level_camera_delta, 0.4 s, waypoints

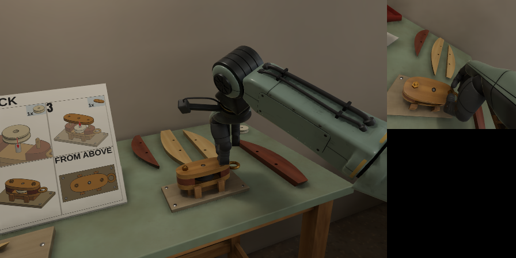R 51 302 565, 0 100 0, 0 0 100, 8, tips 22 37 129, 24 76 131, 8 53 89, -13 49 79. Base. Camera 378, -2 36 93, 100 6 0

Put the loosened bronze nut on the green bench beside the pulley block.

R500500500500500500494t500504500i500495500m500500500r500500500 B500500500
